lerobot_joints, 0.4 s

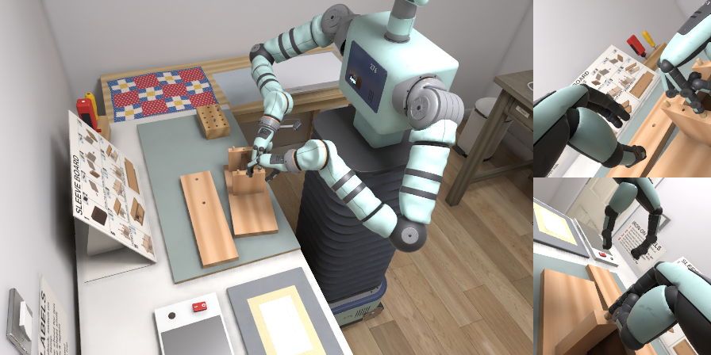R joints 43 43 -68 125 26 -61 77, 375 2 998, 20 29 -93, 73 59 34, 0, tips 18 37 68, 15 40 104, 5 36 63. L joints 22 40 -36 131 42 -74 58, 405 81 1043, 26 -25 -93, -82 44 -35, 36, tips 13 -15 105, 18 -64 106, 4 -64 105. Torso joints 371. Base. Camera 721 860 1867, -28 -65 -70, -93 35 5
{"right_j1.pos": 42.7, "right_j2.pos": 42.6, "right_j3.pos": -68.0, "right_j4.pos": 124.8, "right_j5.pos": 26.5, "right_j6.pos": -60.9, "right_j7.pos": 77.2, "right_grip.pos": 0, "right_thumb_x.pos": 18.1, "right_thumb_y.pos": 36.5, "right_thumb_z.pos": 67.6, "right_index_x.pos": 14.5, "right_index_y.pos": 39.6, "right_index_z.pos": 104.4, "right_middle_x.pos": 5.1, "right_middle_y.pos": 36.4, "right_middle_z.pos": 62.8, "left_j1.pos": 21.8, "left_j2.pos": 39.7, "left_j3.pos": -36.1, "left_j4.pos": 131.1, "left_j5.pos": 41.6, "left_j6.pos": -73.5, "left_j7.pos": 57.6, "left_grip.pos": 45, "left_thumb_x.pos": 12.8, "left_thumb_y.pos": -15.0, "left_thumb_z.pos": 104.7, "left_index_x.pos": 18.1, "left_index_y.pos": -63.6, "left_index_z.pos": 105.6, "left_middle_x.pos": 3.6, "left_middle_y.pos": -63.8, "left_middle_z.pos": 105.4, "t1.pos": 370.6, "forward.pos": 0.0, "left.pos": 0.0, "turn_left.pos": 0.0}

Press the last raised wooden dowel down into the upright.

{"right_j1.pos": 41.7, "right_j2.pos": 41.9, "right_j3.pos": -69.0, "right_j4.pos": 122.3, "right_j5.pos": 24.8, "right_j6.pos": -59.2, "right_j7.pos": 76.5, "right_grip.pos": 0, "right_thumb_x.pos": 18.1, "right_thumb_y.pos": 36.7, "right_thumb_z.pos": 67.6, "right_index_x.pos": 13.6, "right_index_y.pos": 42.1, "right_index_z.pos": 105.2, "right_middle_x.pos": 5.1, "right_middle_y.pos": 36.4, "right_middle_z.pos": 62.7, "left_j1.pos": 22.1, "left_j2.pos": 39.7, "left_j3.pos": -36.0, "left_j4.pos": 130.7, "left_j5.pos": 41.9, "left_j6.pos": -73.5, "left_j7.pos": 57.5, "left_grip.pos": 45, "left_thumb_x.pos": 12.5, "left_thumb_y.pos": -14.3, "left_thumb_z.pos": 104.8, "left_index_x.pos": 18.1, "left_index_y.pos": -63.5, "left_index_z.pos": 105.6, "left_middle_x.pos": 3.4, "left_middle_y.pos": -64.4, "left_middle_z.pos": 105.7, "t1.pos": 369.8, "forward.pos": 0.0, "left.pos": 0.2, "turn_left.pos": 0.0}
